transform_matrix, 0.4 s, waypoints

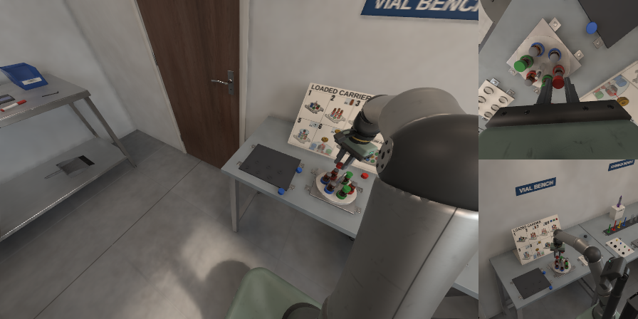R 548 62 109, 0 0 -100, 62 78 0, 23. Base. Camera 2 191 557, 60 35 -72, 50 -86 0
matrix: -0.782 0.624 -0.001 0.548 0.624 0.782 -0.001 0.062 0.000 -0.001 -1.000 0.109; gripper: 0.023
base: 0.000 0.000 0.000

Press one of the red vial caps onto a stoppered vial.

matrix: -0.782 0.624 0.000 0.548 0.624 0.782 -0.001 0.064 0.000 -0.001 -1.000 0.092; gripper: 0.014
